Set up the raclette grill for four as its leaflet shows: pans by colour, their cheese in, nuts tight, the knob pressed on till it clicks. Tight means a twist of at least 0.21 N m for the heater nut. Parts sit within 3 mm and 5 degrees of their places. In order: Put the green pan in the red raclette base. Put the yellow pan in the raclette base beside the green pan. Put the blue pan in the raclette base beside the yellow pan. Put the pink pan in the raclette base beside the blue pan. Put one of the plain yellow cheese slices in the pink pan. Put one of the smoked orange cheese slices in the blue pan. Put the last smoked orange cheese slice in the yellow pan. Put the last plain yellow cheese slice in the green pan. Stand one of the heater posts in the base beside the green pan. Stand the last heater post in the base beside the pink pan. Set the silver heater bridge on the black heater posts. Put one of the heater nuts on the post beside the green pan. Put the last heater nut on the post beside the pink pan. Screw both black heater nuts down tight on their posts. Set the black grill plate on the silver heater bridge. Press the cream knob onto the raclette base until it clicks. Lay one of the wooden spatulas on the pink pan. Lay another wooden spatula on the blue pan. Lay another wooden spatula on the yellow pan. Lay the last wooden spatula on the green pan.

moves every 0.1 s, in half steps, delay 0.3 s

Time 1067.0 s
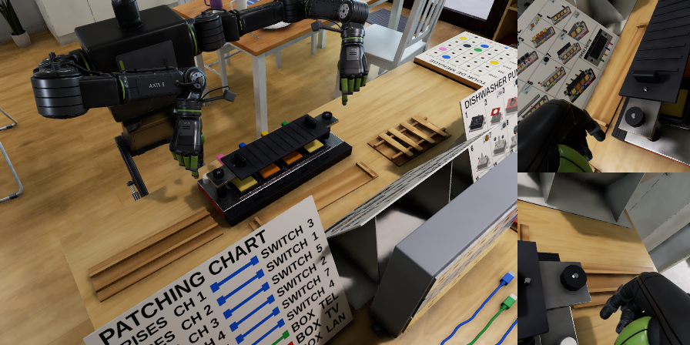C545 R447665420499600500493500400024t514520624i515574625m506543572r490540563l479539556e394594401 L550653479500600501509499600037t515488624i515417625m506457574r490460566l479461559e517621566

R433452441499460498500l500500502e355498485 L456504429500540500500
R434454445500460500500e356510495 L454506429500540500500
R436456445500462500500e359520506 L454504429498538501500e520486426
R435458441500462500500l501500501e364530518 L455506431500538500500
R432458439500460500500e372540526 L457510431499538498500
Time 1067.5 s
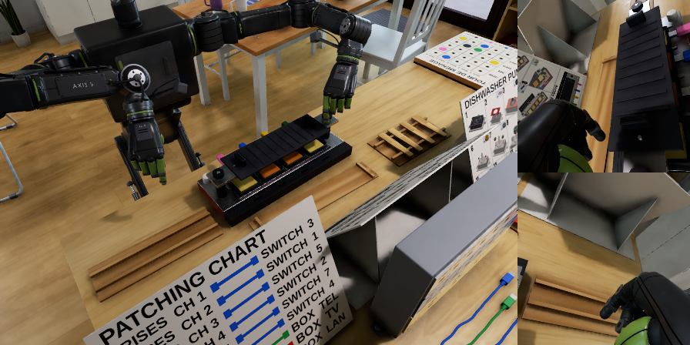C545 R429652403500600500529500404024t514520624i515575625m507544574r490540566l478539559e358590393 L539655459500600501544499590037t515488624i515417625m506457574r490460566l479461559e525618550

R433458441500462500500e388540532 L455522431500538500500
R441464449500466500500 L461526440500532500500
R453472463500472500500 L471526452498526501500
R475482482500484500500 L485516473498514501500
R491492496
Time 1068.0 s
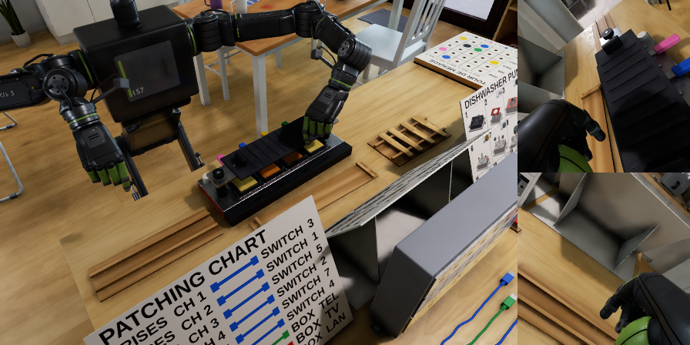C545 R412641387500600501560501420024t514520624i515575625m507544574r490540566l479539560e323598398 L527659440500600501573499569037t515488624i515417625m506457574r490460566l479461559e528616528

R499496502498500501500
R501498504
hold
L498498501
hold
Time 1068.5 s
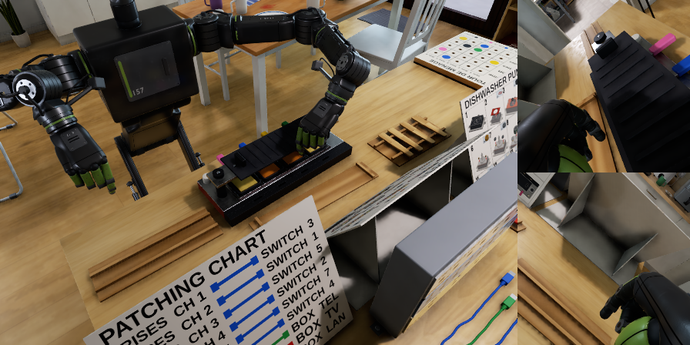C545 R407639384500600500568500426024t514520624i515575625m507544574r490540566l479539560e314602402 L524662435500600500578500562037t515488624i515417625m506457574r490460566l479461559e528617520

hold
L501500504
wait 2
R499498502
hold
B500502500
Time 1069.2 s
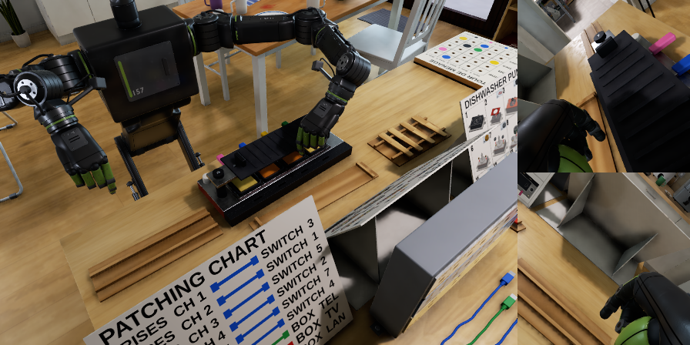C545 R407639384500600500568500426024t514520624i515575625m507544574r490540566l479539560e314602402 L525662435500600500578500562037t515488624i515417625m506457574r490460566l479461559e528618520

B501509499
B502519498
B502529496
B503538495
B504546495
B505553494
